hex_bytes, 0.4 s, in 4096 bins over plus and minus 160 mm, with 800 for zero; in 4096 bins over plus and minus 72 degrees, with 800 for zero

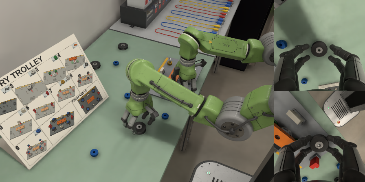R 197 752 788, 0 100 0, 39 0 -92, 38, tips 20 -27 145, 18 27 145, -18 27 145, -18 -28 145. L 12 750 601, 0 100 0, -80 0 -60, 54, tips 18 35 147, 18 -35 147, -18 -35 146, -18 35 147. Base. Camera 785, 0 69 72, 100 0 0

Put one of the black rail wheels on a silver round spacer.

80B8007A880080080094C7F37AE8088008678098008748098007B48078018098ED800800800C0880078480080089C7FA80089C7FA8007647FC800800800
